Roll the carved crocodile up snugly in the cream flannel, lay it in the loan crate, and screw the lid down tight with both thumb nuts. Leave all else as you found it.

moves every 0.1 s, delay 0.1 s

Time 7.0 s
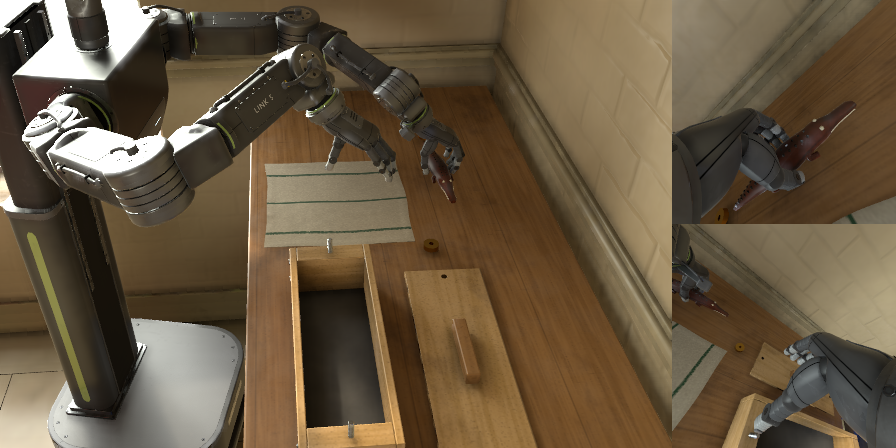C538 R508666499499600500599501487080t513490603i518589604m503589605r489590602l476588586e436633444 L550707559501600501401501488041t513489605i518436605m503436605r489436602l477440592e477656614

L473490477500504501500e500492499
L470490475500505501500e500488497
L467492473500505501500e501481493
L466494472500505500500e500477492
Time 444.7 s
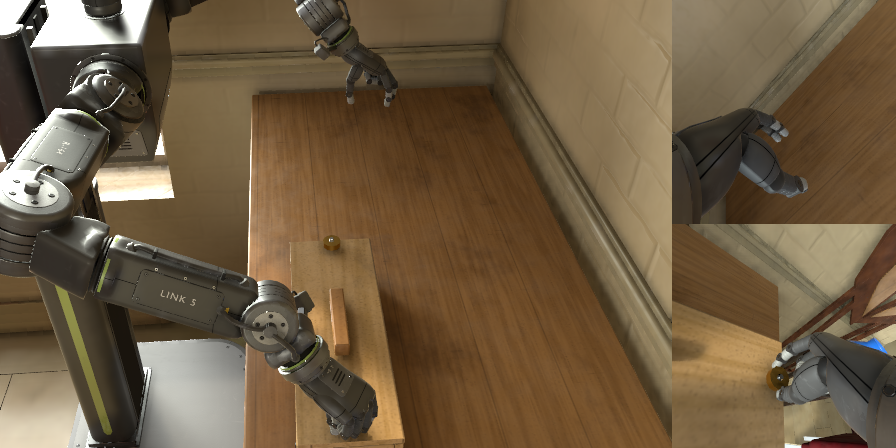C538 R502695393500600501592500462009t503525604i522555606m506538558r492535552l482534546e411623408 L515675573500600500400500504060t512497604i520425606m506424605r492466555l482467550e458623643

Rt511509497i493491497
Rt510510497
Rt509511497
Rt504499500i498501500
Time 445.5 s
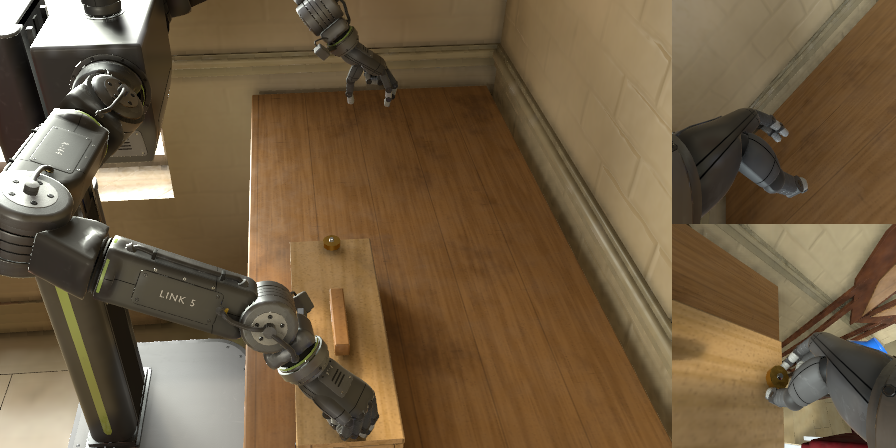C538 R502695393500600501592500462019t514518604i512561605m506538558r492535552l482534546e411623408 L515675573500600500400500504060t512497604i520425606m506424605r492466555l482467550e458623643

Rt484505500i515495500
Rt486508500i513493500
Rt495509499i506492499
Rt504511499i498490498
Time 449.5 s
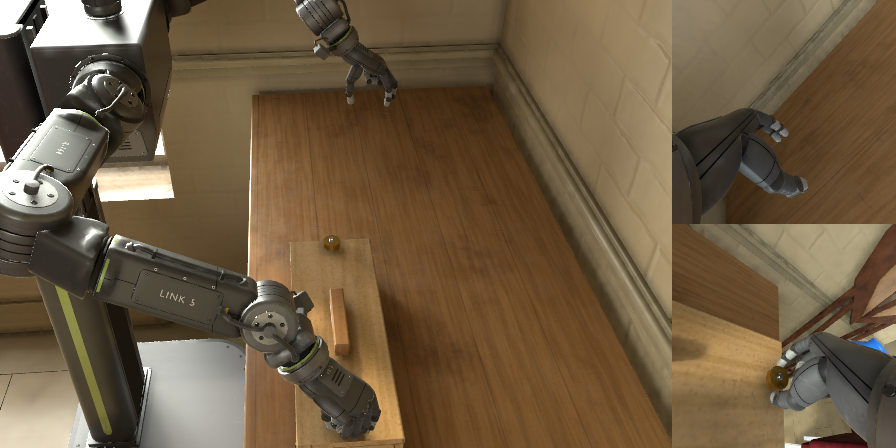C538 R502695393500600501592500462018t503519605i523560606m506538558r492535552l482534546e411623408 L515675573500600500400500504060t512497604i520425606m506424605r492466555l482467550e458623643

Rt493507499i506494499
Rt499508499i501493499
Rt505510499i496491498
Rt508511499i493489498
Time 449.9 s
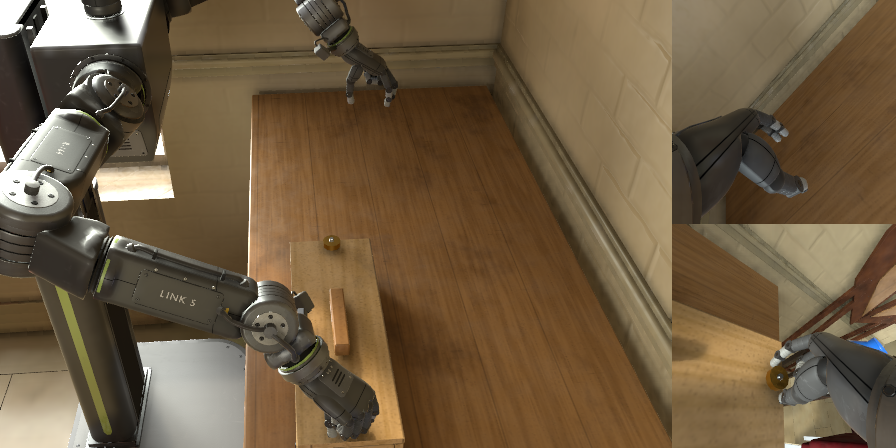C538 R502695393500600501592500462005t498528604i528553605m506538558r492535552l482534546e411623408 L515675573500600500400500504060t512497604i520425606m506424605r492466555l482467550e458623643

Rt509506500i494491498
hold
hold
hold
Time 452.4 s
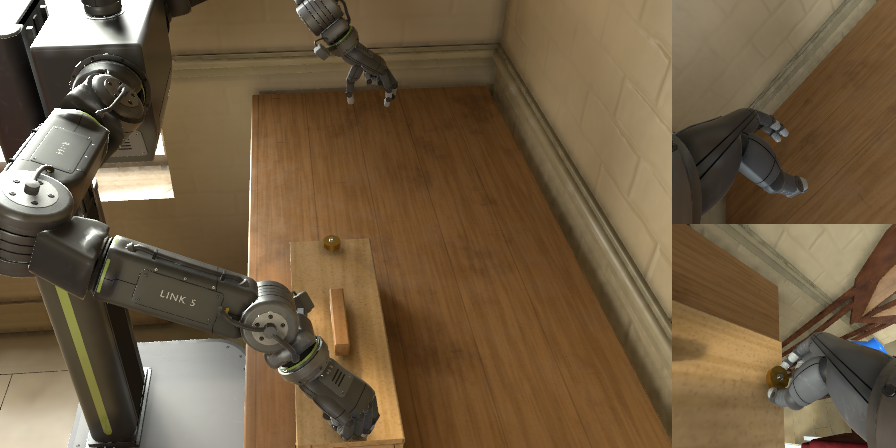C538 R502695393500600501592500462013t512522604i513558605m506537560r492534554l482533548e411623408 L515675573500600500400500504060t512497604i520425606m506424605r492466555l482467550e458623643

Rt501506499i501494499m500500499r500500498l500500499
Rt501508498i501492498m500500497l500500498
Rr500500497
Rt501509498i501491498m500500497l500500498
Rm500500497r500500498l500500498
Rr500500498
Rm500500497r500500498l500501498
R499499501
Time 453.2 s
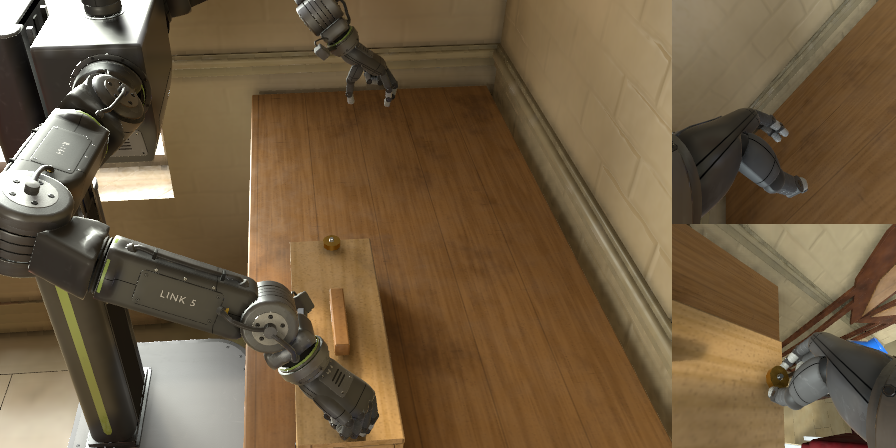C538 R502695393500600501592500462013t512522604i513558605m506537556r492534551l482534545e411623408 L515675573500600500400500504060t512497604i520425606m506424605r492466555l482467550e458623643

Rm500500498r500500498l500501498
Rm500500498r500500498
hold
Rm500501498r499501498l500501499
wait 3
Rt500504499i500496499m500500501r500500501l500500501
Rt500496500i500504500m500500502r500499502
Rt498495500i502505500m500500503l500499502
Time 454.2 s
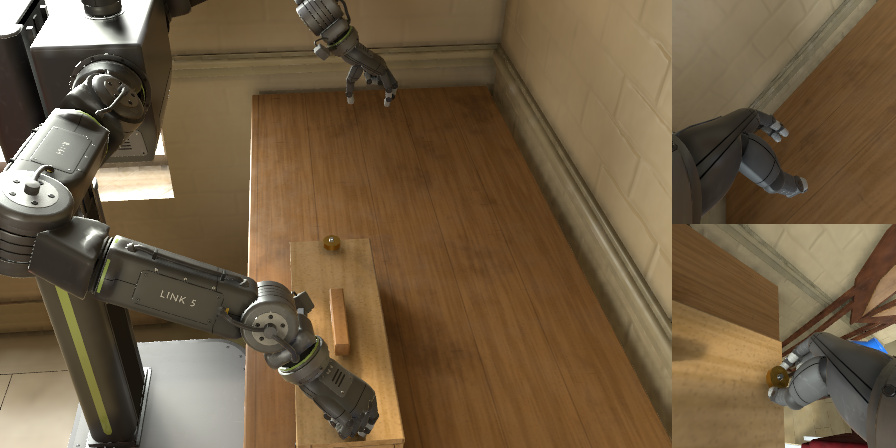C538 R502695393500600501592500462017t512520604i513560605m506538554r491534549l481535544e411623408 L515675573500600500400500504060t512497604i520425606m506424605r492466555l482467550e458623643

Rt493498500i507502500r500500502
Rt487502500i512498500r500500502l501499502
Rt485507500i514493500m500499501
Rt490508500i509492500m500499502r500500502
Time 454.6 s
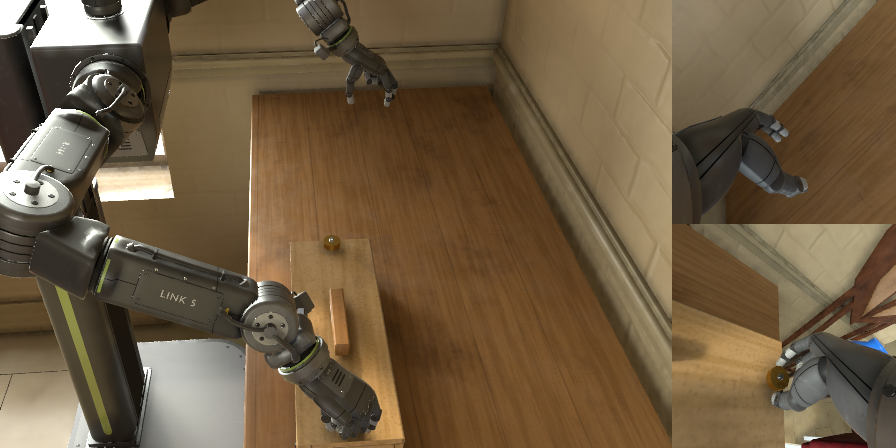C538 R502695393500600501592500462013t497521604i527558605m506537556r491534551l482534546e411623408 L515675573500600500400500504060t512497604i520425606m506424605r492466555l482467550e458623643

Rt498509500i502491500l500500501
Rt506511499i496490498
Rt509511499i493489497
Rt509505500i494492498
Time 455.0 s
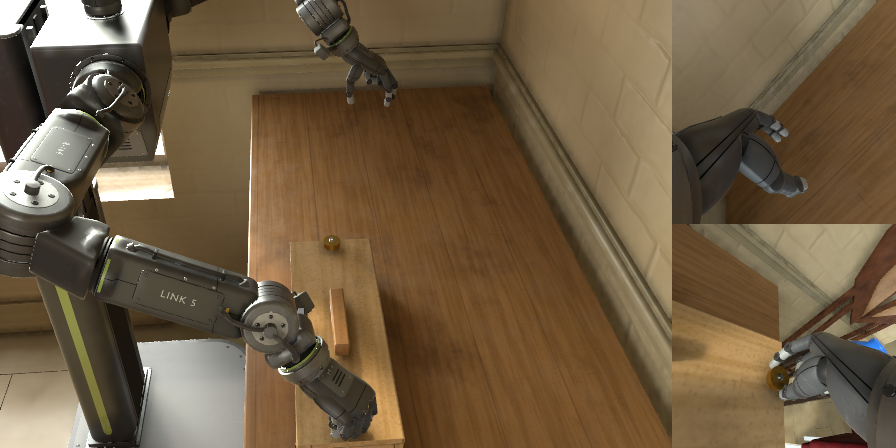C538 R502695393500600501592500462002t499530604i527552605m506537557r491534552l482534547e411623408 L515675573500600500400500504060t512497604i520425606m506424605r492466555l482467550e458623643

Ri494493498
Rt509504499i494494497r500500501
Rt510505499i493493497m500500501
Rt511505498i493493497
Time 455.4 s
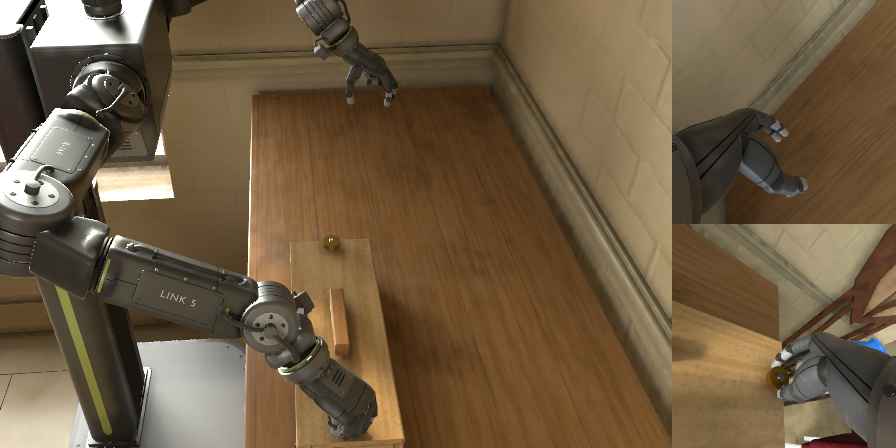C538 R502695393500600501592500462007t502526604i523555605m506537558r492534553l482534547e411623408 L515675573500600500400500504060t512497604i520425606m506424605r492466555l482467550e458623643

Rt511506498i492493497
Rt511507497i493492497
Rt510509497i494491497
Rt509510497
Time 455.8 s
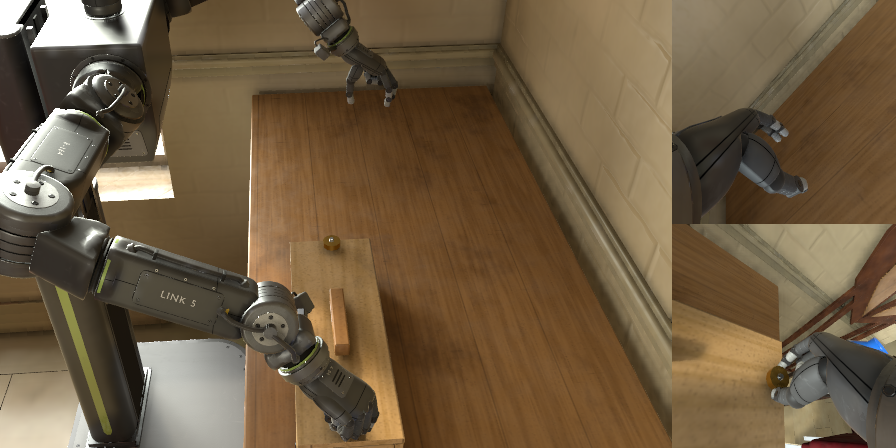C538 R502695393500600501592500462012t510522604i515557605m506537558r492534553l482534547e411623408 L515675573500600500400500504060t512497604i520425606m506424605r492466555l482467550e458623643

Rt504499500i498502500
Rt502496500i499505500
Rt501496500i500505500
Rt495497500i504503500
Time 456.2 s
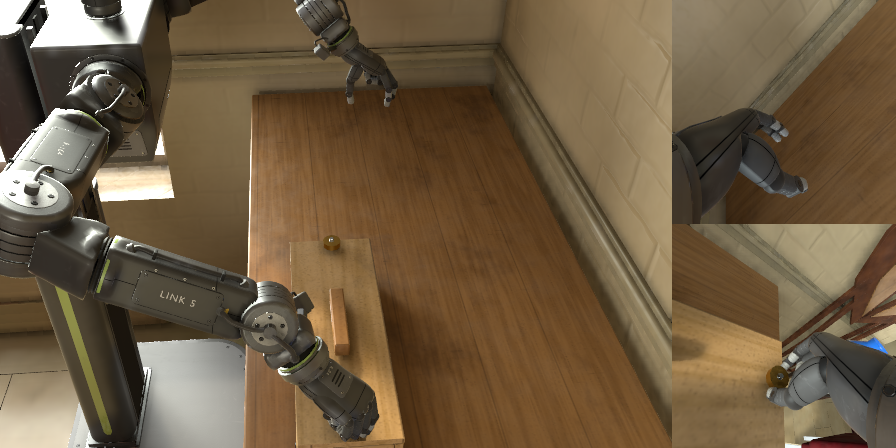C538 R502695393500600501592500462018t514519604i512561605m506537558r492534553l482534547e411623408 L515675573500600500400500504060t512497604i520425606m506424605r492466555l482467550e458623643

Rt488501500i511499500l500500501
Rt484506500i515494500
Rt486508499i513493500
Rt494509500i505492500
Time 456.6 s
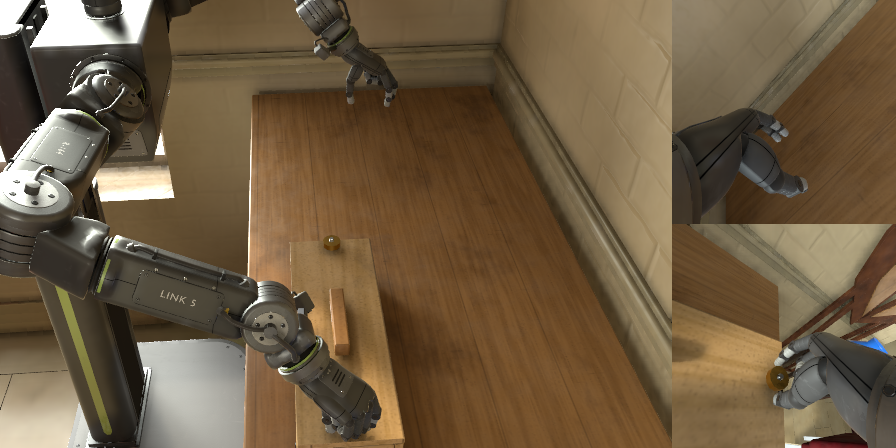C538 R502695393500600501592500462011t496523604i529556605m506537558r491534553l482534548e411623408 L515675573500600500400500504060t512497604i520425606m506424605r492466555l482467550e458623643

Rt503510500i498491499
Rt509511500i494489498
Rt509507500i494492498
Rt508505500
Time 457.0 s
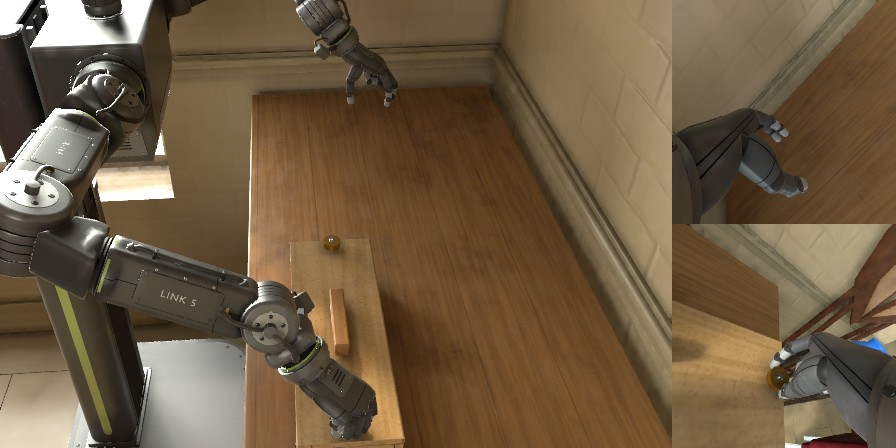C538 R502695393500600501592500462003t499529605i526552605m506537558r491534553l482534548e411623408 L515675573500600500400500504060t512497604i520425606m506424605r492466555l482467550e458623643

Rt509505499i495493497
Rt510505498i494493497
Rt511505498i493494497
Rt512506498i492494497
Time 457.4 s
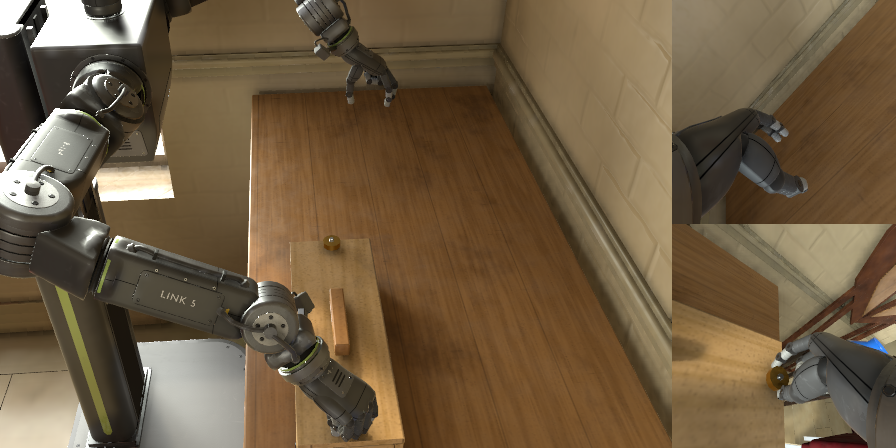C538 R502695393500600501592500462009t503525604i522555605m506537558r491534553l482534548e411623408 L515675573500600500400500504060t512497604i520425606m506424605r492466555l482467550e458623643

Rt512507498i493493498
Rt511509497i493492497
Rt510510497i495491498
Rt505500500i496501500
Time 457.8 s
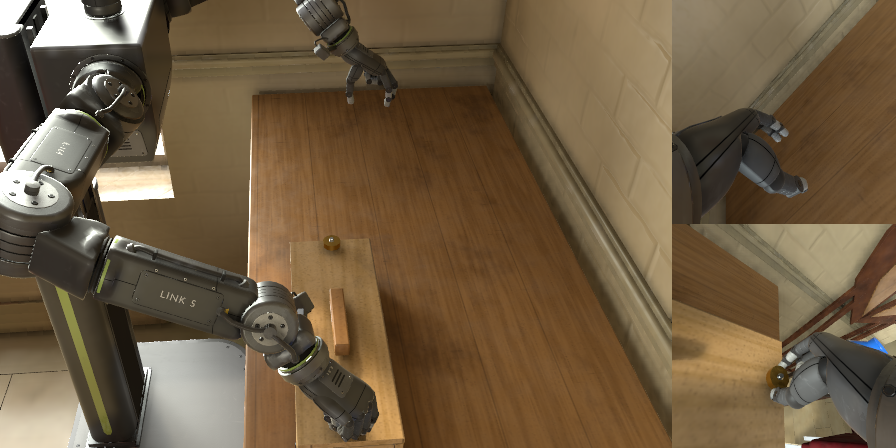C538 R502695393500600501592500462014t512521605i513558605m506537558r491534553l482534548e411623408 L515675573500600500400500504060t512497604i520425606m506424605r492466555l482467550e458623643

Rt503498499i498503500
Rt502496500i499505500
Rt499497500i502504500
Rt491499500i508501500
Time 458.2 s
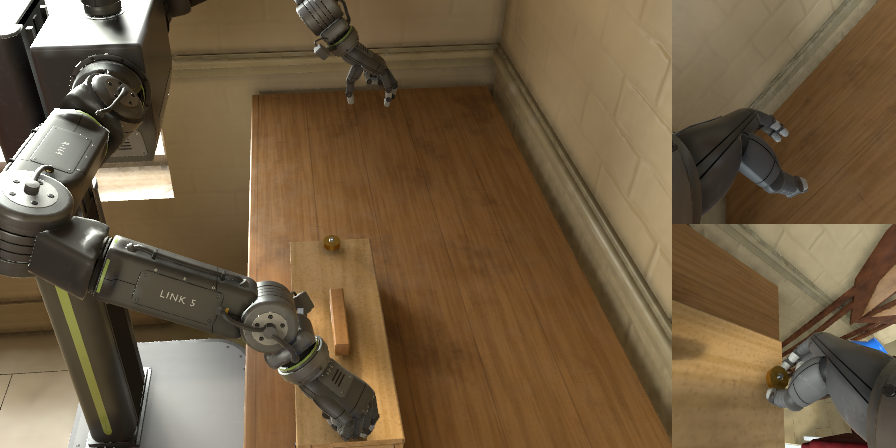C538 R502695393500600501592500462019t513518604i512562605m506537558r491534553l482534548e411623408 L515675573500600500400500504060t512497604i520425606m506424605r492466555l482467550e458623643

Rt485504500i514496500
Rt484508500i515493500
Rt491509500i509492500
Rt499510499i501491499
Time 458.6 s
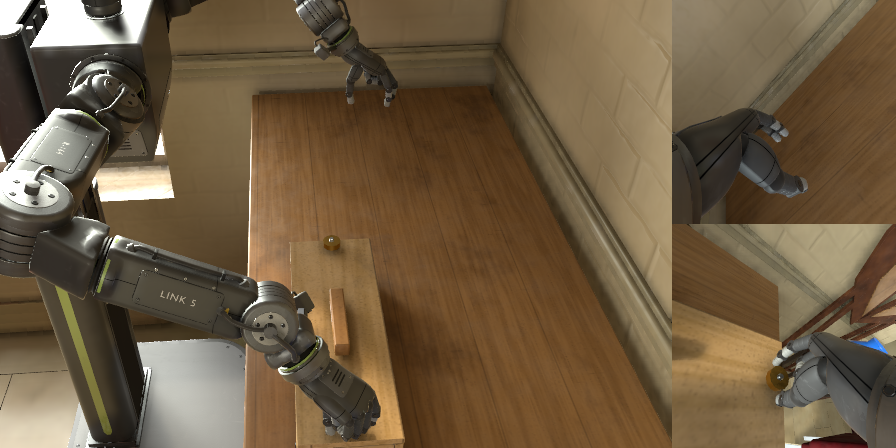C538 R502695393500600501592500462011t496523605i529556606m506537558r491534553l482534548e411623408 L515675573500600500400500504060t512497604i520425606m506424605r492466555l482467550e458623643

Rt507511499i495489498
Rt509511499i494489497
Rt509505500i494492498
Rt509505500i494493498
Rt510504499i493493497
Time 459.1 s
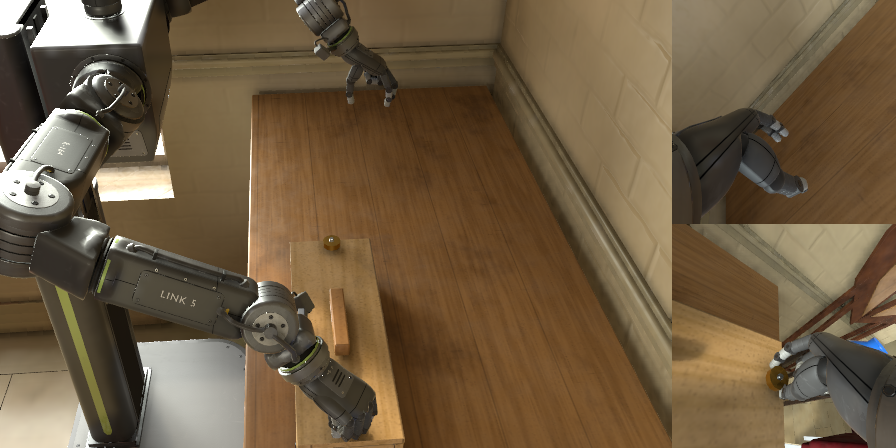C538 R502695393500600501592500462004t499528604i526553606m506537558r491534553l482534548e411623408 L515675573500600500400500504060t512497604i520425606m506424605r492466555l482467550e458623643

Rt511505499i493493497
Rt512505498i493493497
Rt512506498i492493497
Rt512508497i493492497
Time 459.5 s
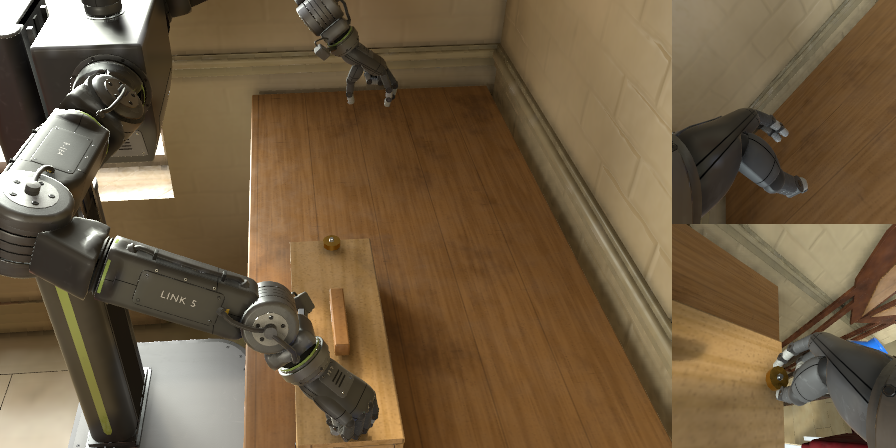C538 R502695393500600501592500462010t505524604i519557605m506537558r491534553l482534548e411623408 L515675573500600500400500504060t512497604i520425606m506424605r492466555l482467550e458623643

Ri494491497
Rt509510498
Rt504498500i497502500
Rt503495500i499505500
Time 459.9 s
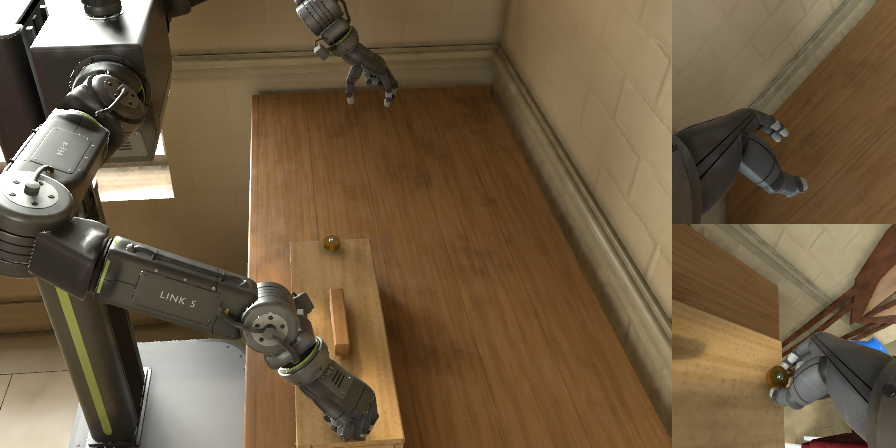C538 R502695393500600501592500462013t512522604i512558605m506537558r491534553l482534548e411623408 L515675573500600500400500504060t512497604i520425606m506424605r492466555l482467550e458623643

Rt501495499i500505500
Rt495498500i506502500
Rt488502500i513498500
Rt484507500i516494500
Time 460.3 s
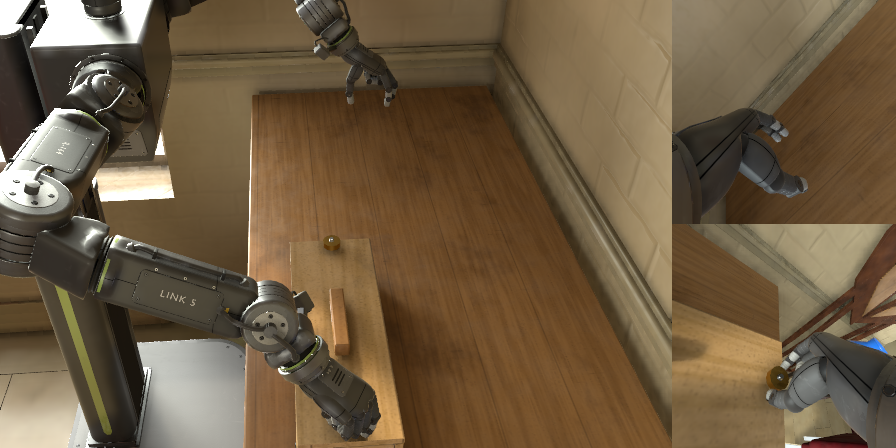C538 R502695393500600501592500462020t510517604i516562605m506537558r491534553l482534548e411623408 L515675573500600500400500504060t512497604i520425606m506424605r492466555l482467550e458623643

Rt487509500i511492500
Rt496509500i504492500
Rt504510500i497490499
Rt509511499i494489497
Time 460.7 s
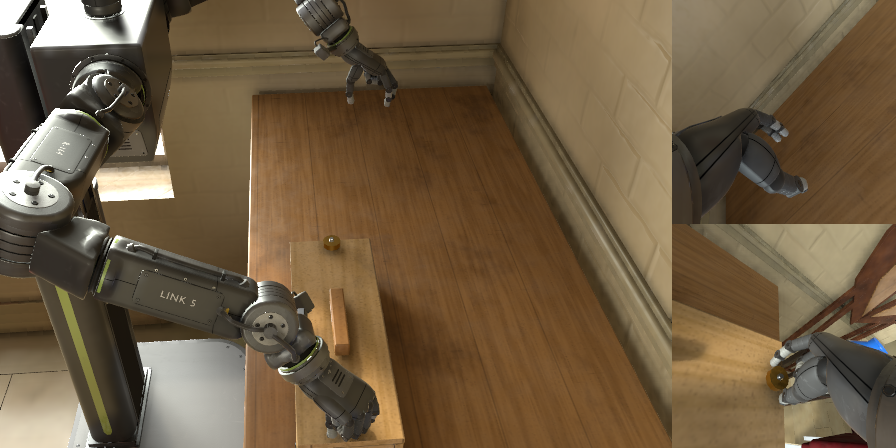C538 R502695393500600501592500462006t497527604i529554605m506537558r491534553l482534548e411623408 L515675573500600500400500504060t512497604i520425606m506424605r492466555l482467550e458623643

Rt509506500i494491498
Ri494492498
Rt509504499i493493497
Rt510505499i493493497
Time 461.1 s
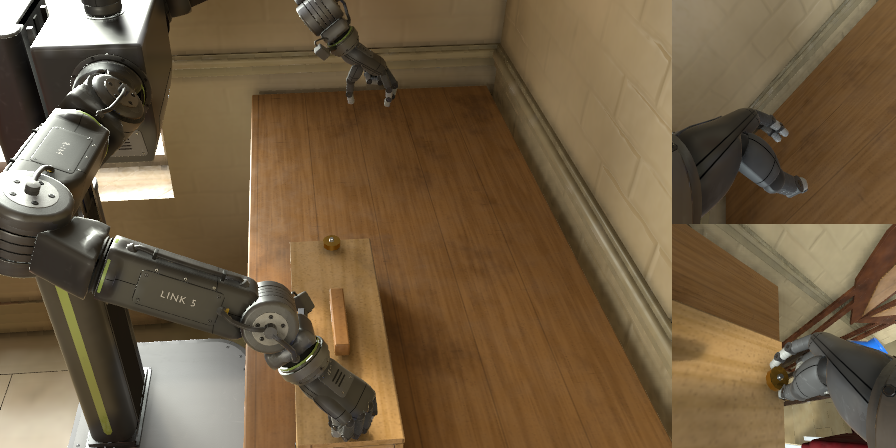C538 R502695393500600501592500462005t500528605i527553606m506537558r491534553l482534548e411623408 L515675573500600500400500504060t512497604i520425606m506424605r492466555l482467550e458623643

Rt510505498i492493497
Rt511506498i492492497
Rt511508497i493492497
Rt510509497i494491497
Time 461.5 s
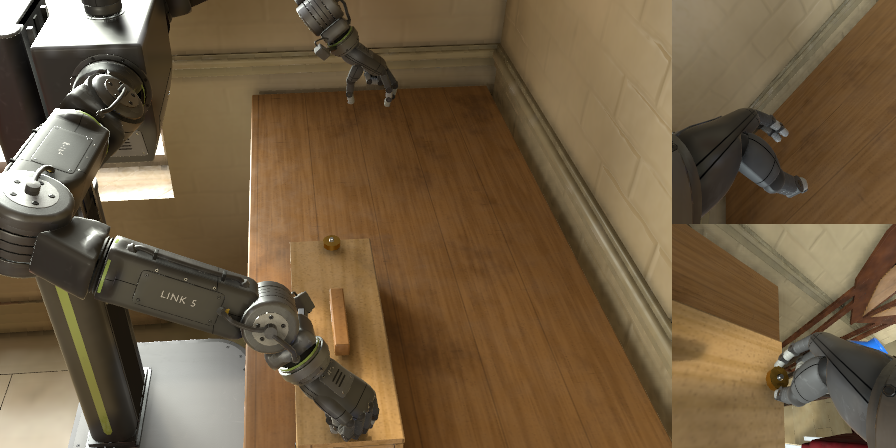C538 R502695393500600501592500462011t506523605i519557606m506537558r491534553l482534548e411623408 L515675573500600500400500504060t512497604i520425606m506424605r492466555l482467550e458623643

Rt509510497
Rt504499500i497501500
Rt502496500i498504500
Rt501495500i499505500
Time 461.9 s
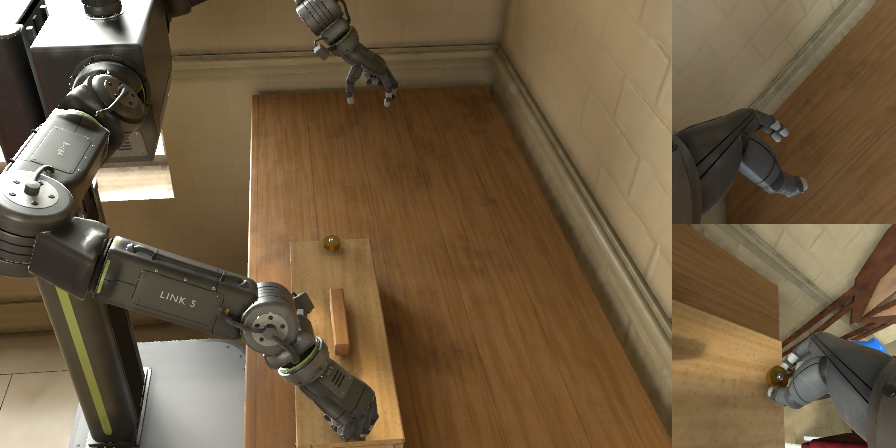C538 R502695393500600501592500462015t513520604i512559605m506537558r491534553l482534548e411623408 L515675573500600500400500504060t512497604i520425606m506424605r492466555l482467550e458623643

Rt497497500i503503500
Rt490500500i510500500
Rt485505500i515495500
Rt485508500i514493500
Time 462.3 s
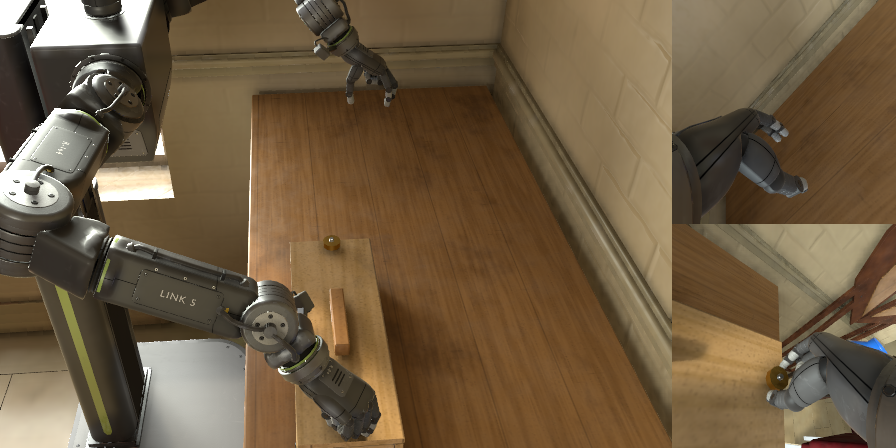C538 R502695393500600501592500462018t504518605i522561605m506537558r491534553l482534548e411623408 L515675573500600500400500504060t512497604i520425606m506424605r492466555l482467550e458623643

Rt492509500i507492500
Rt501510500i500491499
Rt507511499i494489498
Rt508510499i493490497
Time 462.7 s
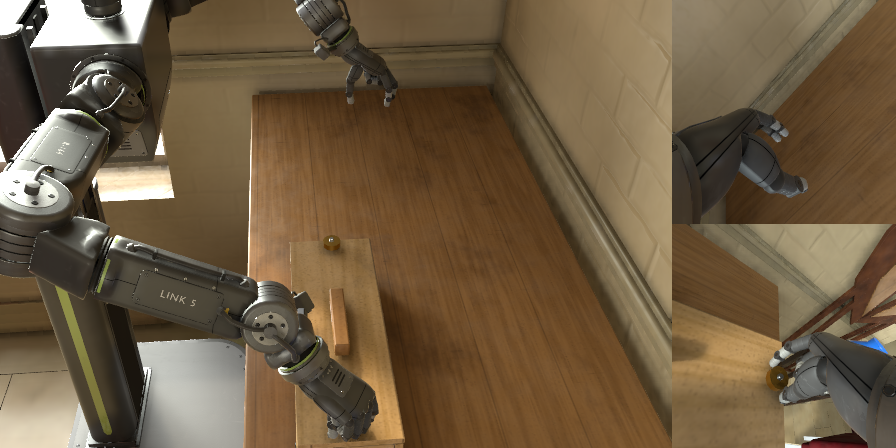C538 R502695393500600501592500462004t498528605i528552605m506537558r491534553l482534548e411623408 L515675573500600500400500504060t512497604i520425606m506424605r492466555l482467550e458623643

Rt508505500i494493498
Rt509504500
Rt510504499i494494497
Rt510505498i493494497
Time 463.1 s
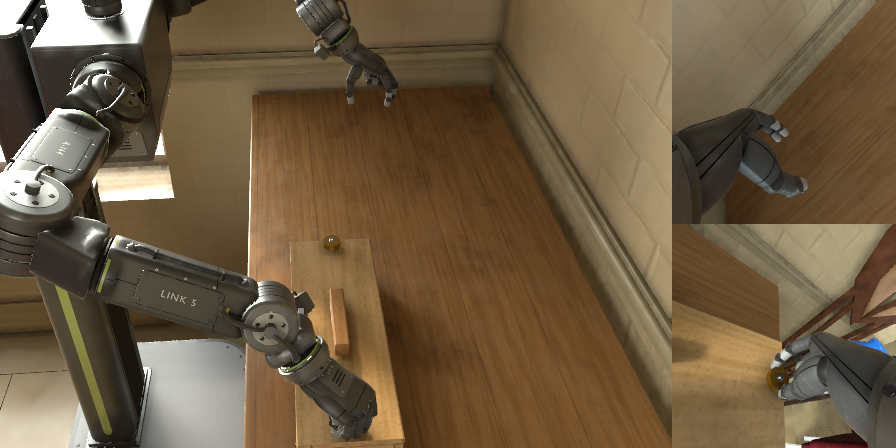C538 R502695393500600501592500462005t500528605i526553605m506537558r491534553l482534548e411623408 L515675573500600500400500504060t512497604i520425606m506424605r492466555l482467550e458623643

Rt511505498i492493497
Rt511507497i493493497
Rt511508497i494492497
Ri495491498
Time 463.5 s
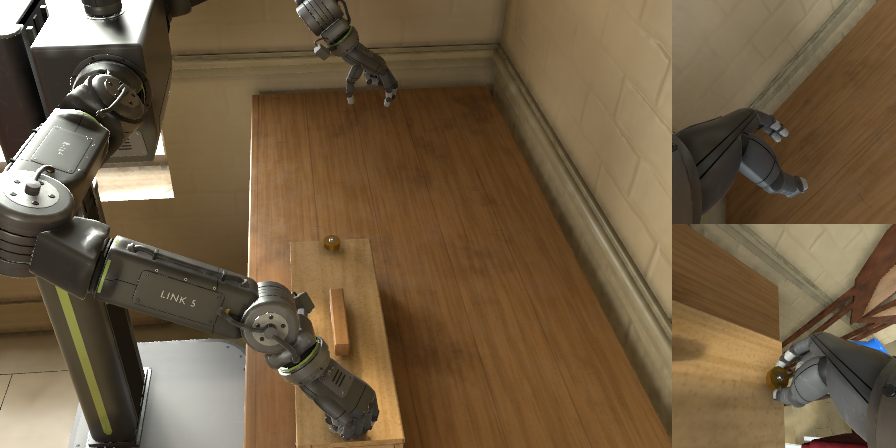C538 R502695393500600501592500462012t509522604i516557605m506537558r491534553l482534548e411623408 L515675573500600500400500504060t512497604i520425606m506424605r492466555l482467550e458623643

Rt508511497
Rt503498500i497503500
Rt502495500i499505500
Rt499496500i501505500
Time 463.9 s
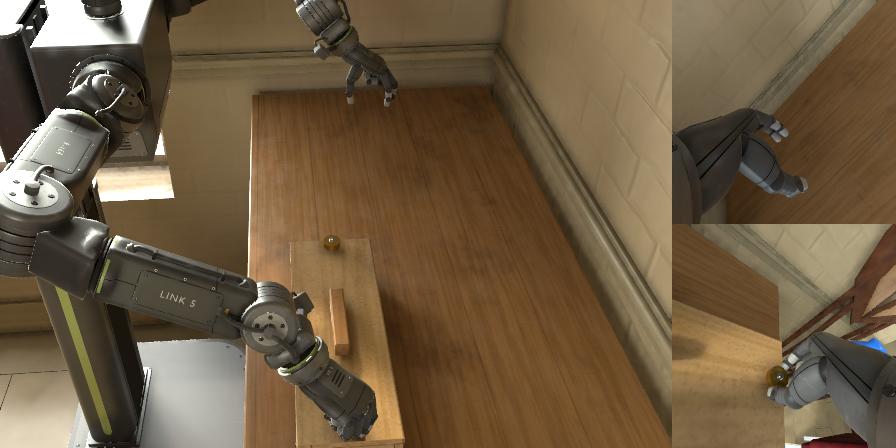C538 R502695393500600501592500462016t514520604i512560605m506537558r491534553l482534548e411623408 L515675573500600500400500504060t512497604i520425606m506424605r492466555l482467550e458623643

Rt492498500i507502500
Rt486503500i514497500
Rt484507500i516493500
Rt489509500i510492500
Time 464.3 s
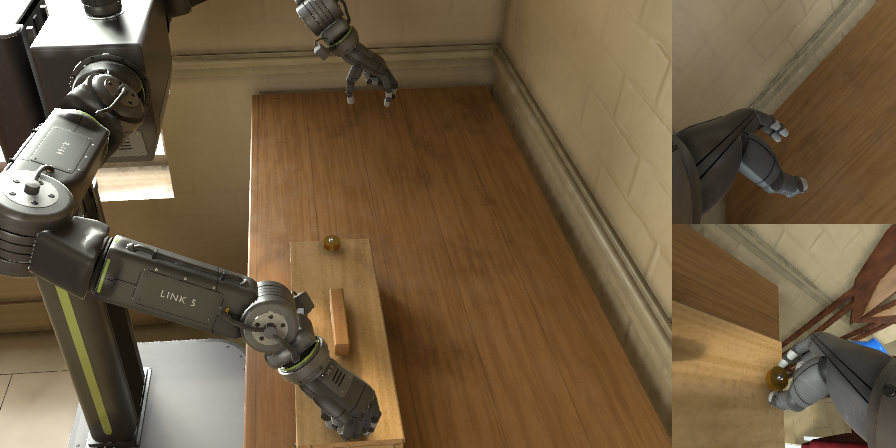C538 R502695393500600501592500462017t503519605i523560606m506537558r491534553l482534548e411623408 L515675573500600500400500504060t512497604i520425606m506424605r492466555l482467550e458623643

Rt498510499i502492499
Rt506511499i496490498
Rt509511499i493489497
Rt509505500i494492498
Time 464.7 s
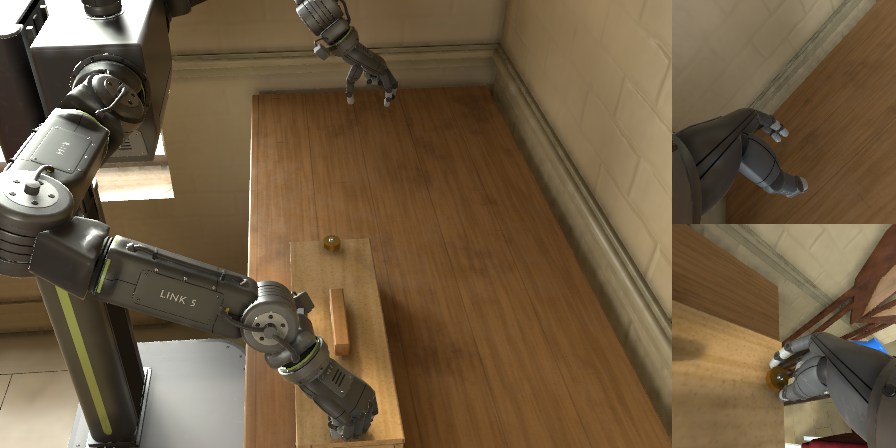C538 R502695393500600501592500462003t499529604i528552605m506537558r491534553l482534548e411623408 L515675573500600500400500504060t512497604i520425606m506424605r492466555l482467550e458623643

Ri494493498
Rt509505499
Rt510505498i493494497
Rt511505498i492494497
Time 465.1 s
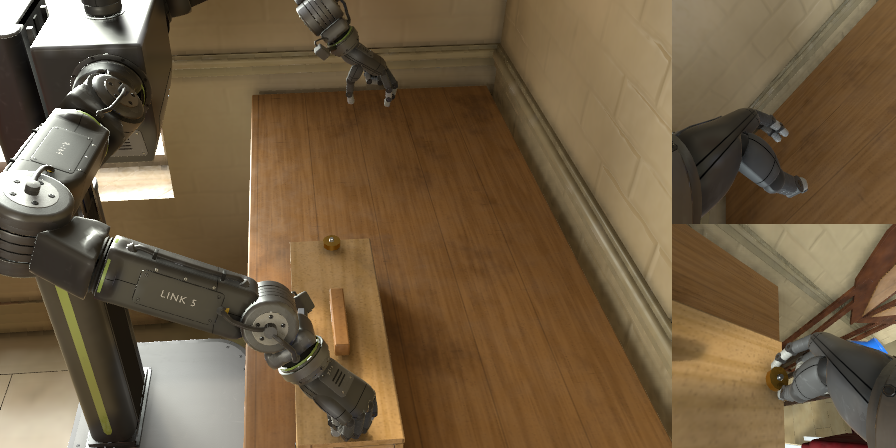C538 R502695393500600501592500462006t501526604i524554605m506537558r491534553l482534548e411623408 L515675573500600500400500504060t512497604i520425606m506424605r492466555l482467550e458623643

Rt512506498i492493497
Rt512508498i493492498
Rt511510497i495491497
Rt509511497
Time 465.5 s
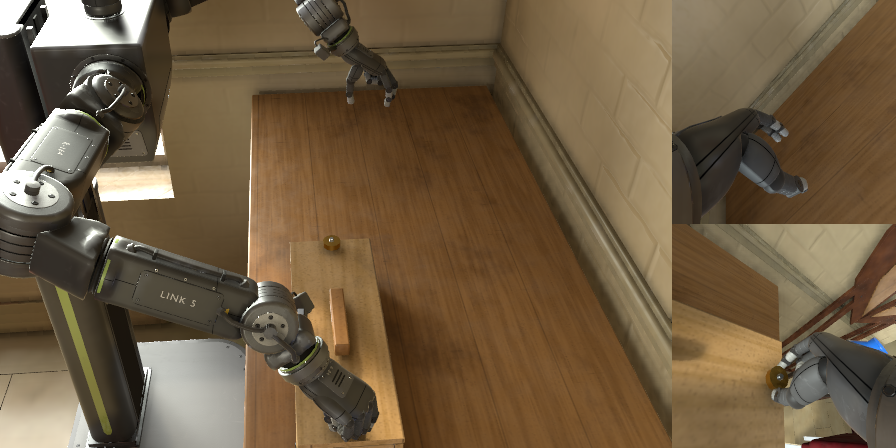C538 R502695393500600501592500462013t511522604i514557605m506537558r491534553l482534548e411623408 L515675573500600500400500504060t512497604i520425606m506424605r492466555l482467550e458623643

Rt504499500i497501500
Rt502496500i498505500
Rt501496500i499505500
Rt497497500i505503500
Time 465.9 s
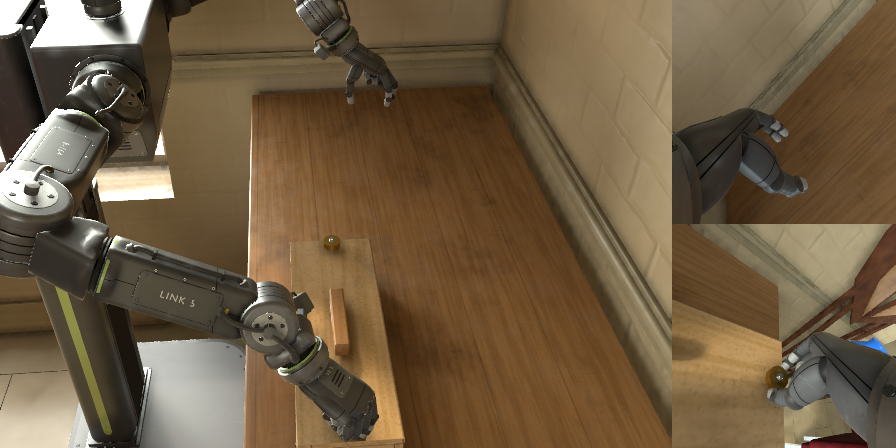C538 R502695393500600501592500462018t513518604i512561605m506537558r491534553l482534548e411623408 L515675573500600500400500504060t512497604i520425606m506424605r492466555l482467550e458623643

Rt489501500i511499500
Rt484506500i515494500
Rt486508499i513493500
Rt494509500i506492500
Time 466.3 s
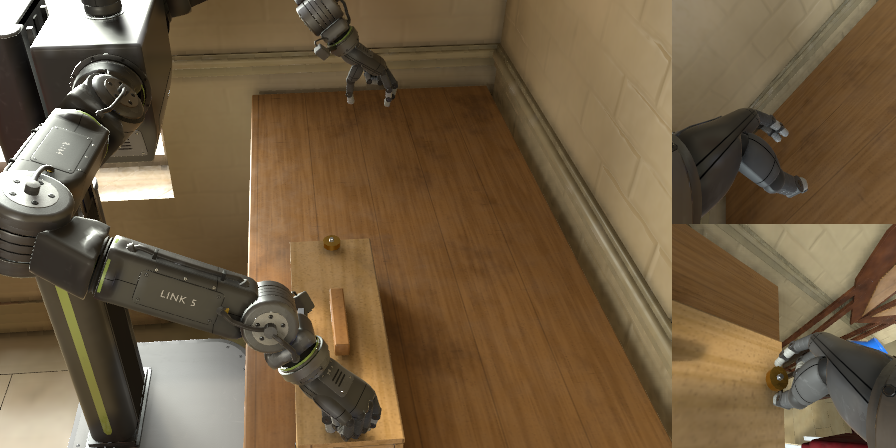C538 R502695393500600501592500462013t498522605i527558605m506537558r491534553l482534548e411623408 L515675573500600500400500504060t512497604i520425606m506424605r492466555l482467550e458623643

Rt503510500i498491499
Rt508511499i493489497
Rt510507500i494491498
hold
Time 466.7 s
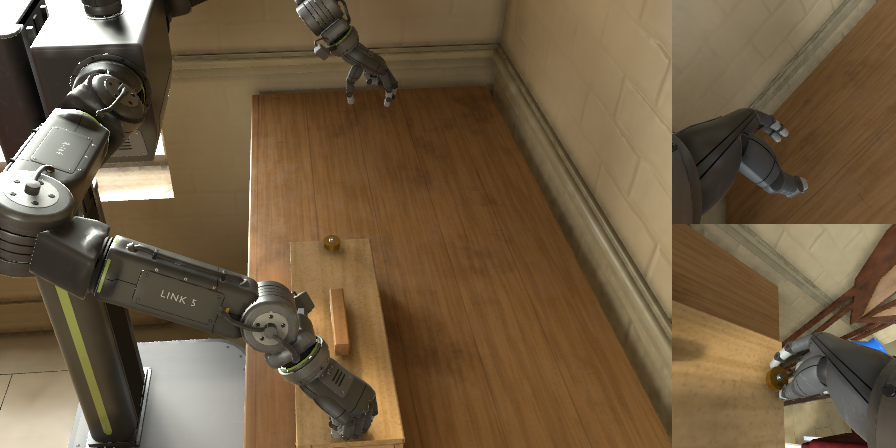C538 R502695393500600501592500462004t499529604i527553605m506537558r491534553l482534548e411623408 L515675573500600500400500504060t512497604i520425606m506424605r492466555l482467550e458623643

Rt509505500i494492498
Rt510505499i493493497
Rt511505498i492493497
Rt512506498i493492497
